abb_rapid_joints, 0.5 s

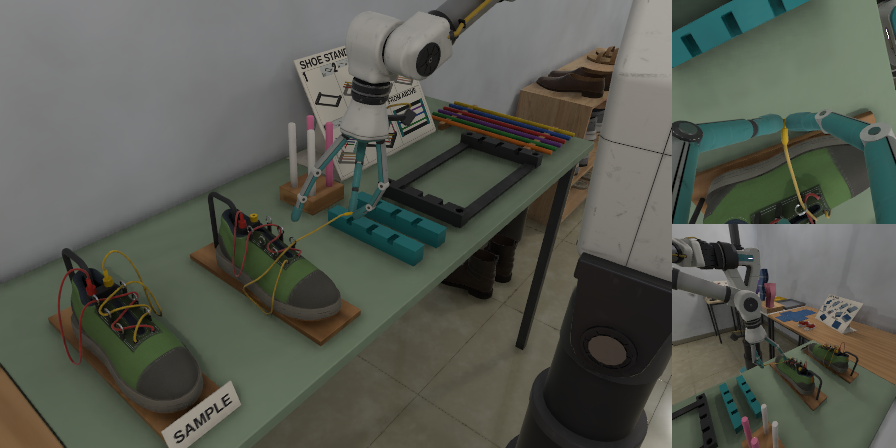R joints 94 54 -121 129 70 -61 -43, 455 -175 926, 6 10 -99, -53 85 5, 69, tips 0 -7 200, 7 4 200, -93 53 196. Torso joints 473. Camera -10 487 1419, 51 -67 -54, -80 -61 1
MoveAbsJ [93.5,53.7,-121.1,128.7,69.9,-61.0,-42.6], vmax, fine, tool0;
g_MoveTo 68.7;
Set_thumb [0.0,-7.4,199.9];
Set_index [7.1,4.0,200.2];
Set_middle [-92.6,53.2,195.6];
Set_torso [473.4];

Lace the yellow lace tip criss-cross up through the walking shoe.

MoveAbsJ [87.0,50.8,-123.6,126.1,64.1,-62.5,-22.8], vmax, fine, tool0;
g_MoveTo 64.6;
Set_thumb [0.0,-5.2,200.0];
Set_index [4.6,0.4,199.0];
Set_middle [-92.0,53.4,195.4];
Set_torso [472.1];
